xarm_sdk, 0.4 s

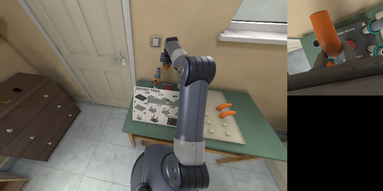R 723 96 320, 40 -4 -91, -9 -100 1, 37. Base. Head 10 51. Camera 17 167 769, 63 11 -77, 17 -99 0
arm.set_servo_cartesian([723.2, 95.7, 320.0, 179.6, -23.9, -4.9])
arm.set_gripper_position(285)
base.move(0.0, 0.0, 0.0)
head.move(9.7, 50.6)

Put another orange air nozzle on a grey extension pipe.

arm.set_servo_cartesian([738.0, 117.0, 315.4, 180.0, -24.2, -3.0])
arm.set_gripper_position(208)
base.move(0.1, 0.0, 0.0)
